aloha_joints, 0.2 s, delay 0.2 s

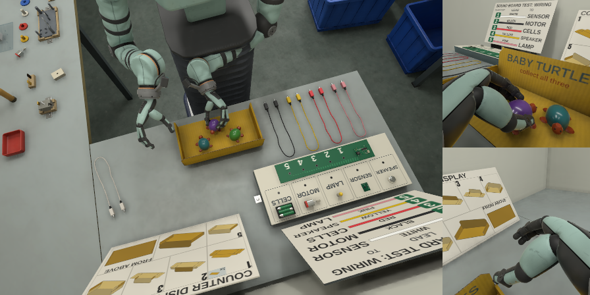R joints -2 16 -15 137 7 -94 128, 424 -242 169, 69 33 -64, 43 -90 0, 60, tips 13 3 105, 18 76 106, 4 75 105. L joints 12 -4 -66 87 -32 -98 173, 370 -78 40, 71 -41 -57, -58 -80 -15, 28, tips 13 -16 105, 18 -54 105, 3 -59 105. Torso joints 305. Base. Camera 743 -106 853, -33 3 -94, 26 96 -6
[0.207, -0.064, -1.156, 1.523, -0.564, -1.706, 3.016, 0.34, 0.013, -0.016, 0.105, 0.018, -0.054, 0.105, 0.003, -0.059, 0.105, -0.043, 0.284, -0.256, 2.389, 0.122, -1.643, 2.237, 0.74, 0.013, 0.003, 0.105, 0.018, 0.076, 0.106, 0.004, 0.075, 0.105, 0.305, 0.000, 0.000, 0.000]

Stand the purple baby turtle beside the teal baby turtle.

[0.169, -0.086, -1.118, 1.450, -0.650, -1.607, 3.011, 0.16, 0.012, -0.025, 0.103, 0.018, -0.051, 0.104, 0.004, -0.053, 0.103, -0.042, 0.285, -0.256, 2.388, 0.123, -1.642, 2.237, 0.74, 0.013, 0.003, 0.105, 0.018, 0.076, 0.106, 0.004, 0.076, 0.105, 0.305, 0.000, 0.000, 0.000]
